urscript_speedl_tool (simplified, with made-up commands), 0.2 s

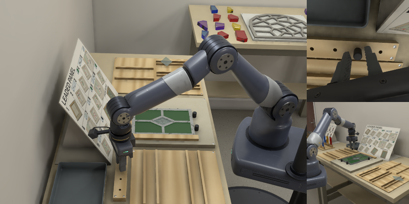R -69 942 920, 0 100 0, -36 0 93, 28. Base. Camera 966, 2 60 80, 100 -4 0

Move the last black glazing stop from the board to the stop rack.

speedl(in_tool([-0.006, -0.001, -0.060, 0.00, 0.00, 0.00]), a=5)
rq_move(190)
set_base([0.000, 0.000, 0.00])
